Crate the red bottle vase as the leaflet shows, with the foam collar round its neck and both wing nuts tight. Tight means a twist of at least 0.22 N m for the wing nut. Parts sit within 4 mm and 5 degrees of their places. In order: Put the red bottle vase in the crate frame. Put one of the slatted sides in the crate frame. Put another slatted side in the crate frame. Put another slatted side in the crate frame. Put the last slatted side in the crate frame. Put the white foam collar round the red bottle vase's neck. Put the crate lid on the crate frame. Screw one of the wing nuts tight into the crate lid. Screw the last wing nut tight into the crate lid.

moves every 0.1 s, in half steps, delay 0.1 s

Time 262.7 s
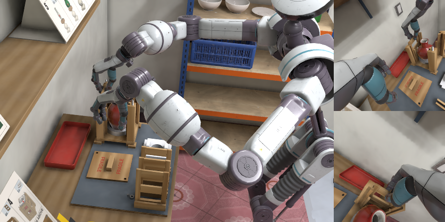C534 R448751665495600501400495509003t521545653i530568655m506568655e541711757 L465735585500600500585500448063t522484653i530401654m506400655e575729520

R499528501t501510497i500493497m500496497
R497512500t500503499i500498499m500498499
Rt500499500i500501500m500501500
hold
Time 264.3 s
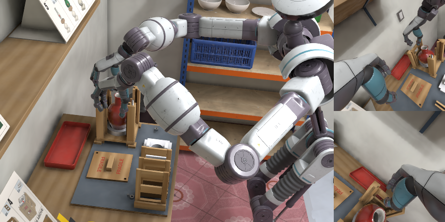C534 R452744659496600501401496490028t521533653i530582655m506582655e541709758 L466720586500600500585500448063t522484653i530401654m506400655e571724521

R553494425499462499500e494502489 L499486499
R554496427500462497500
R554498429501462499500
R555502428500462500500
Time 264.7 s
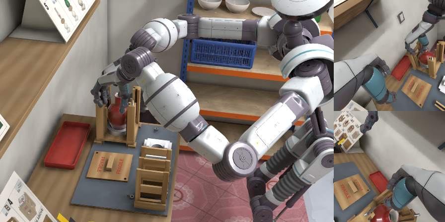C534 R463743644496600501407497463028t521534653i530582655m506582655e540709756 L466717586500600500585500448063t522484653i530401654m506400655e569722522

R557504427499464499500
R555506428500464497500e492504472
R554508427500462497500e490502467
R551508427500462497500e492504466
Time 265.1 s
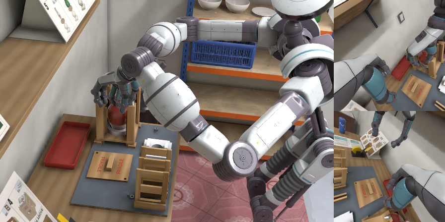C534 R475743628497600500421498438028t521534653i530582655m506582655e539710751 L466717586500600500585500448063t522484653i530401654m506400655e569722522

R554506427500462497500
R554504429500462497500
R555508428499462499500
R555508431499464499500
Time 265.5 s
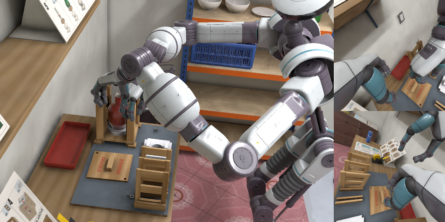C534 R486745612498600500442499419028t521534653i530582655m506582655e536711742 L466717586500600500585500448063t522484653i530401654m506400655e570722522

R555508431500464497500
R555506431500462497500e492502449
R555506431500462497500
R554508432500464497500
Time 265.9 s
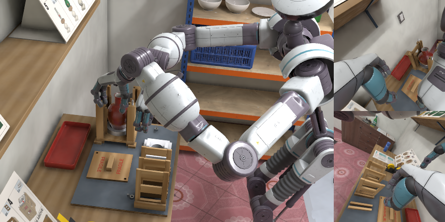C534 R498746597499600500467500406028t521534653i530582655m506582655e535713731 L466717586500600500585500448063t522484653i530401654m506400655e569722522

R553514434500466497500
R541522448500472500500
R521536470500484500500
R506536489
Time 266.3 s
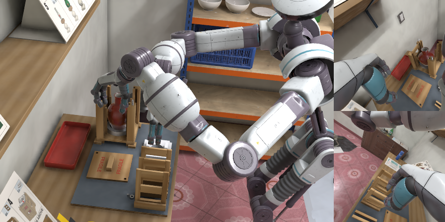C534 R508750584499600501489501401028t521534653i530582655m506582655e534715719 L466717586500600500585500448063t522484653i530401654m506400655e569722522

R500520497
R499502501
hold
hold
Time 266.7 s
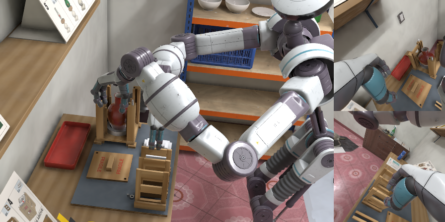C534 R508754584500600500490500400028t521534653i530582655m506582655e534718718 L466717586500600500585500448063t522484653i530401654m506400655e569722522

R500520497500498500500
R499540496t500503500i500497500m500497500e504516501
R500546497499500499500i500497499m500498499e506520503
R500534500t501507499i500494499m500497499
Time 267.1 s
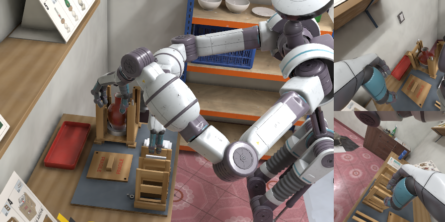C534 R508759583500600500491500400025t521535653i530581655m506581655e535720718 L466717586500600500585500448063t522484653i530401654m506400655e570722522

R501520501t500501500i500499500m500499500
Rt500504499i500497500m500498500
R501500499t500499500i500501500m500499500
Rt500501500i500498500
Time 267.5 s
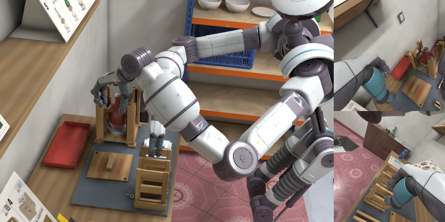C534 R508763583500600500491500400018t522539653i530577654m506579654e536723718 L466717586500600500585500448063t522484653i530401654m506400655e570722522

Rt500505499i500496499m500498499
Rt500501500i500497500m500497500
Rt500503500i500496500m500496500
Rt500501501m500496501
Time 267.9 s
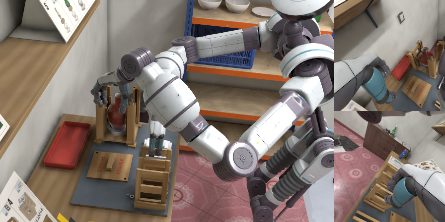C534 R509763583500600500491500400013t522541652i530574654m506576654e536723718 L466717586500600500585500448063t522484653i530401654m506400655e570722522

Rt500502501i500496500m500496500
Rt500503500i500496500m500495500
Rt500504500i500496500m500495500
Rt500502500m500495500
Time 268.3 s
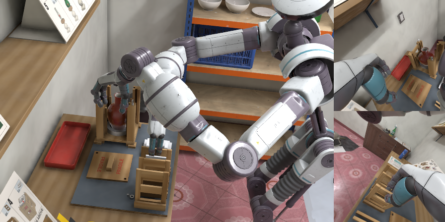C534 R509763583500600500491500400007t522543653i530570655m506571654e536723718 L466717586500600500585500448063t522484653i530401654m506400655e570722522

Rt500501500i500499500m499500500
Rt500506498i500497499m500499499
Rt501512496i500493497m500498498
Rt501515495i500491496m501495497
hold
Ri499491497m500495498
hold
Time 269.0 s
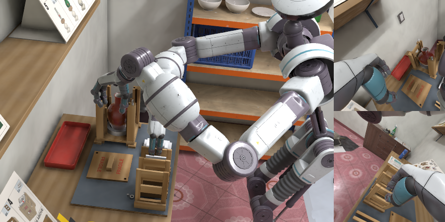C534 R508763583500600500491500400003t522545653i530569654m506569654e536723718 L466717586500600500585500448063t522484653i530401654m506400655e570722522

R500498500
R499490501
R499478501
R500462500
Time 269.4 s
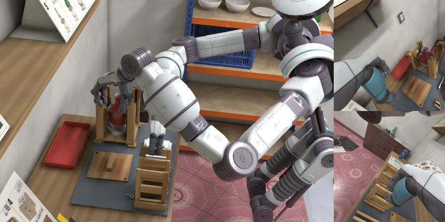C534 R508762583500600500491500400003t522545653i529569654m506569654e535723718 L466717586500600500585500448063t522484653i530401654m506400655e570722522

R503448500
R503436500
R500436500
R499446499e492466497
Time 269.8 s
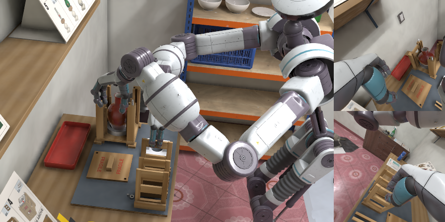C534 R509752583500600500491500400003t522545653i529569654m506569654e534718718 L466717586500600500585500448063t522484653i530401654m506400655e570722522

R499462499e494472497
R497480500
hold
hold
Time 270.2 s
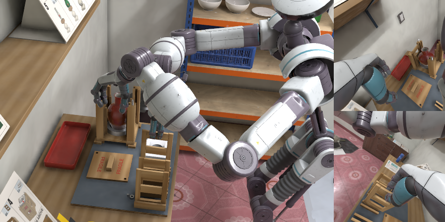C534 R508743583500600500491500400003t522545653i529569654m506569654e533712717 L466716586500600500585500448063t522484653i530401654m506400655e570721522

hold
R490484516
R483468534
R477450554
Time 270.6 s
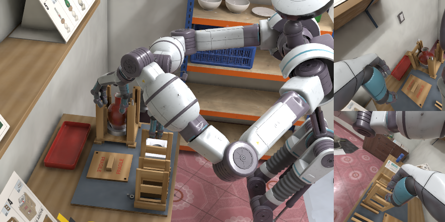C534 R508742584500600500491500400003t522545653i529569654m506569654e533712718 L466717586500600500585500448063t522484653i530401654m506400655e570722522

R474442565
R467434572
R467434572499498499500e500468551
R467436572e503466551
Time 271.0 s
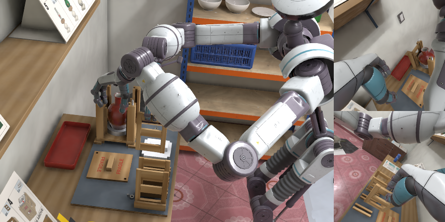C534 R502730597500600499491499400003t522545653i529569654m506569654e533707728 L466717586500600500585500448063t522484653i530401654m506400655e570722522

R469436573
R467434575
R469436573
R467432572
